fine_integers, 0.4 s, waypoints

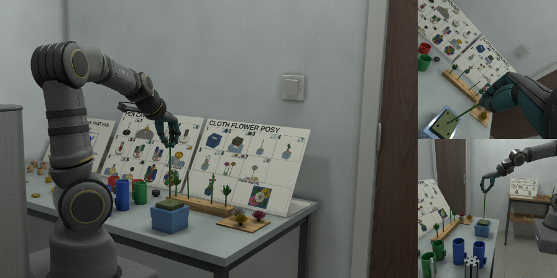R 476 147 250, 17 3 -98, 98 0 17, 0, tips 14 35 103, 13 47 105, 3 45 105. Base. Camera -529 -756 491, 79 59 -16, 61 -80 2
47606,14661,25041,21448,21408,2184,0,1397,3541,10294,1345,4749,10509,331,4542,10460,0,0,0

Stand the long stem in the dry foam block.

47673,14792,24489,21444,21410,2184,0,1359,3665,10267,1389,4795,10517,349,4353,10365,-3,-5,0
